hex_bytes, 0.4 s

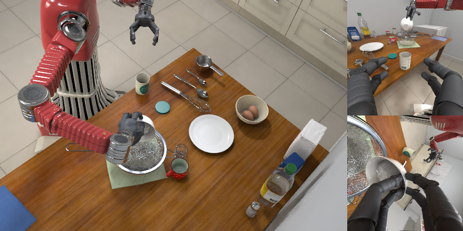R -20 1123 743, 20 53 82, -28 -77 57, 0, tips 18 -7 146, 18 6 146, -18 4 146, -18 -8 146. L -11 1206 1244, 3 24 -97, -100 0 -3, 78, tips 18 47 146, 18 -47 147, -18 -47 146, -18 47 147. Camera 2120, 9 82 56, 99 -10 0

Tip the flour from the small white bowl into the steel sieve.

7E676E72E6245BF922FFF80080080080080080080080080080080080080080080080080080060D800800800800800800800800800800800800
